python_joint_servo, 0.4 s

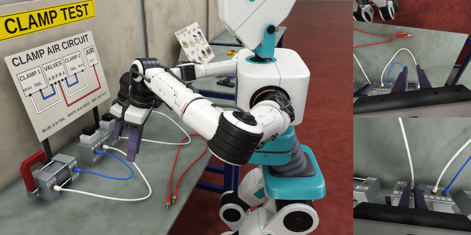R joints 81 -1 -73 61 54 -94 72, 614 8 59, 35 -9 -93, 25 97 0, 13. L joints 132 67 -110 114 102 -91 45, 439 320 192, 24 0 -97, 1 100 0, 30. Torso joints 269. Base. Camera 176 1015 677, 16 -87 -46, -99 -16 -4
right.servo_j([1.420, -0.024, -1.278, 1.065, 0.935, -1.639, 1.249])
right.gripper.move(0.013)
left.servo_j([2.300, 1.165, -1.925, 1.985, 1.777, -1.584, 0.781])
left.gripper.move(0.030)
torso.move(0.269)
base.move(0.000, 0.000, 0.000)

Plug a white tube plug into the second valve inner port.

right.servo_j([1.422, -0.029, -1.277, 1.052, 0.940, -1.643, 1.241])
right.gripper.move(0.030)
left.servo_j([2.300, 1.165, -1.925, 1.986, 1.776, -1.584, 0.782])
